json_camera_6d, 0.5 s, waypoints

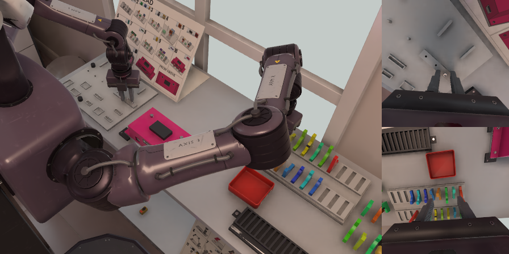R 237 27 1080, 0 64 77, -73 -52 43, 55. L -236 -110 1392, 0 63 77, 100 4 -4, 23. Base. Camera 1038, 0 -63 -77
{"right": {"position": [0.237, 0.027, 1.080], "rotation": [-0.678, 0.568, -0.466, -0.735, -0.522, 0.433], "gripper": 0.055}, "left": {"position": [-0.236, -0.110, 1.392], "rotation": [0.054, -0.774, 0.631, 0.999, 0.039, -0.037], "gripper": 0.023}, "base": [0.000, 0.000, 0.000]}

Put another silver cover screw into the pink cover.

{"right": {"position": [0.237, 0.027, 1.080], "rotation": [-0.678, 0.568, -0.466, -0.735, -0.522, 0.433], "gripper": 0.055}, "left": {"position": [-0.235, -0.110, 1.392], "rotation": [0.053, -0.771, 0.634, 0.999, 0.035, -0.041], "gripper": 0.000}, "base": [0.000, 0.000, 0.000]}
